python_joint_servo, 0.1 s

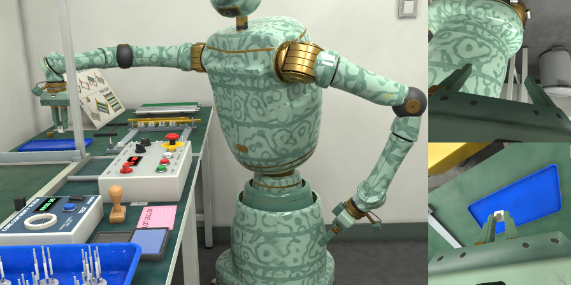R joints 112 55 -96 71 127 -107 11, 616 -433 841, 1 0 -100, 62 -78 1, 19. L joints -48 43 -19 96 141 -21 30, 28 258 485, 23 -59 -78, 93 37 -1, 110. Torso joints 167. Base. Camera 1120 1141 1165, -57 -78 -25, -80 60 -4
right.servo_j([1.954, 0.960, -1.684, 1.235, 2.216, -1.861, 0.194])
right.gripper.move(0.019)
left.servo_j([-0.846, 0.757, -0.326, 1.676, 2.462, -0.372, 0.529])
left.gripper.move(0.110)
torso.move(0.167)
base.move(0.000, 0.000, 0.000)

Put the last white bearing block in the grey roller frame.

right.servo_j([1.995, 0.999, -1.717, 1.441, 2.229, -1.861, 0.231])
right.gripper.move(0.010)
left.servo_j([-0.845, 0.757, -0.327, 1.676, 2.462, -0.371, 0.530])
